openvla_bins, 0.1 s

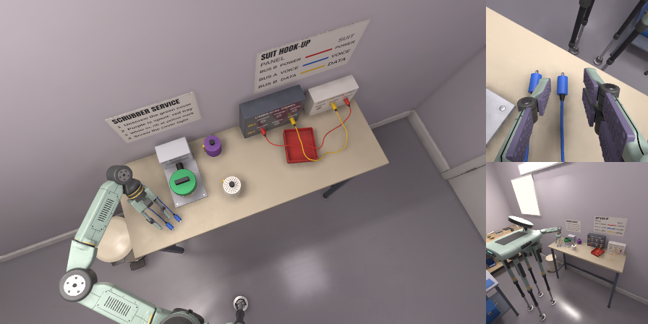R -316 224 1188, 47 73 50, -65 67 -37, 39. Base. Camera 1268, 0 -31 -95

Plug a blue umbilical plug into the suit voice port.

130 131 134 128 128 129 68 128 128 128
